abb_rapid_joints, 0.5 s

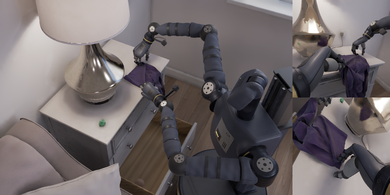R joints 39 118 -59 80 -34 61 106, 318 -667 756, -1 -10 -100, 89 46 -5, 38, tips 13 3 125, 21 56 125, 4 57 125, -10 40 66, -21 39 59. L joints 84 -21 -92 81 20 -27 108, 334 -432 797, -24 -76 -61, -66 58 -47, 0, tips 13 -42 125, 25 -47 125, 6 -52 128, -12 -74 122, -22 -42 51. Torso joints 392. Camera 692 661 2007, -19 -63 -75, -96 28 1
T_ROB_R: MoveAbsJ [39.4,118.1,-59.0,80.3,-34.2,61.1,105.9], vmax, fine, tool0;
T_ROB_R: g_MoveTo 38.1;
T_ROB_R: Set_thumb [12.7,3.4,124.7];
T_ROB_R: Set_index [20.8,56.3,125.0];
T_ROB_R: Set_middle [4.3,56.6,125.0];
T_ROB_R: Set_ring [-9.8,40.4,66.3];
T_ROB_R: Set_little [-21.5,38.9,59.3];
T_ROB_L: MoveAbsJ [84.0,-21.1,-91.7,81.2,20.0,-26.9,108.2], vmax, fine, tool0;
T_ROB_L: g_MoveTo 0.0;
T_ROB_L: Set_thumb [13.2,-41.9,125.5];
T_ROB_L: Set_index [25.0,-47.3,124.8];
T_ROB_L: Set_middle [6.5,-52.3,127.6];
T_ROB_L: Set_ring [-12.4,-73.7,122.1];
T_ROB_L: Set_little [-21.6,-41.8,51.1];
Set_torso [392.4];

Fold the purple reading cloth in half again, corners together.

T_ROB_R: MoveAbsJ [41.3,119.8,-63.1,79.2,-32.6,61.7,103.3], vmax, fine, tool0;
T_ROB_R: g_MoveTo 38.5;
T_ROB_R: Set_thumb [12.6,3.4,124.7];
T_ROB_R: Set_index [21.3,57.8,125.6];
T_ROB_R: Set_middle [4.4,56.2,124.8];
T_ROB_R: Set_ring [-9.8,40.6,65.8];
T_ROB_R: Set_little [-20.9,39.0,59.3];
T_ROB_L: MoveAbsJ [84.1,-21.3,-91.8,80.9,20.1,-26.9,108.1], vmax, fine, tool0;
T_ROB_L: Set_thumb [19.8,-80.4,106.3];
T_ROB_L: Set_index [17.7,-31.2,116.4];
T_ROB_L: Set_middle [4.0,-30.0,114.1];
T_ROB_L: Set_little [-21.3,-41.0,51.3];
